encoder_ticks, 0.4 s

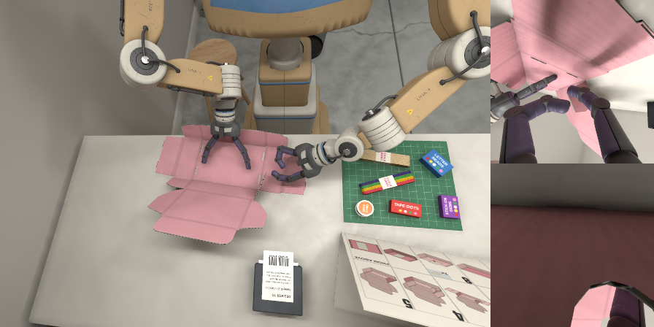R joints 73 8 -127 105 -74 -68 115, 391 -177 815, 68 -7 -73, 10 99 0, 126, tips 0 -76 146, 0 74 147. L joints 58 20 -85 74 -34 5 -20, 432 -14 853, 12 -75 -65, 89 37 -27, 0, tips 0 0 146, 0 -11 108. Torso joints 551. Base. Camera 659 20 1573, -33 -16 -93, -8 99 -15
2882,2139,604,3242,1207,1279,3357,126,0,-76,146,0,74,147,2714,2278,1078,2886,1664,2100,1815,0,0,0,146,0,-11,108,551,0,0,2048

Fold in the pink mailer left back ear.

2879,2135,591,3229,1242,1289,3332,118,0,-63,151,0,60,151,2741,2220,1063,2823,1680,2095,1769,0,0,1,146,0,-11,109,550,0,0,2048
